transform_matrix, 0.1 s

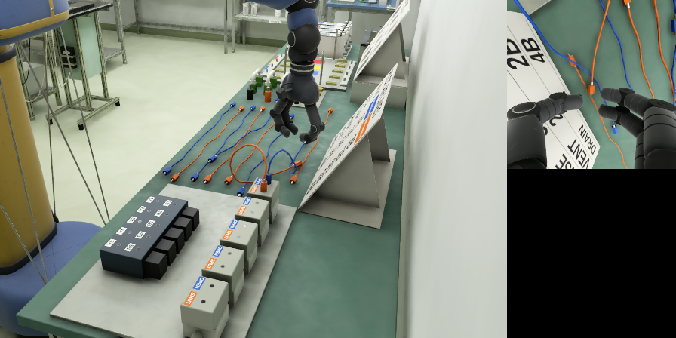R 1012 -131 97, 0 0 -100, -84 54 0, 24, tips 0 -24 158, 15 23 160, -15 22 160. Camera 1176 -1233 622, -22 84 -49, 97 26 2
matrix: -0.541 -0.841 -0.004 1.012 -0.841 0.541 0.002 -0.131 0.000 0.005 -1.000 0.097; gripper: 0.024; thumb: 0.000 -0.024 0.158; index: 0.015 0.023 0.160; middle: -0.015 0.022 0.160

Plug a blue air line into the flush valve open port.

matrix: -0.511 -0.860 0.003 1.013 -0.860 0.511 0.001 -0.127 -0.003 -0.002 -1.000 0.068; thumb: 0.000 -0.025 0.159; index: 0.015 0.024 0.160
